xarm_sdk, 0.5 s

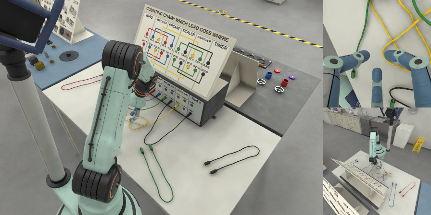R 331 270 76, -36 22 -91, 57 -72 -40, 30, tips 0 -23 147, 20 12 147, -20 12 146. Base. Camera -130 -355 925, 52 46 -72, 66 -75 0
arm.set_servo_cartesian([331.4, 270.1, 76.3, -156.3, 7.6, 41.6])
arm.set_gripper_position(178)
arm.move_thumb(0.0, -22.6, 146.6)
arm.move_index(19.7, 11.6, 146.8)
arm.move_middle(-20.1, 11.6, 146.5)
base.move(0.0, 0.0, 0.0)

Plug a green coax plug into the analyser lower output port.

arm.set_servo_cartesian([280.1, 266.8, 72.5, -147.7, 11.2, 79.3])
arm.move_index(19.7, 11.5, 146.9)
arm.move_middle(-19.9, 11.4, 146.4)
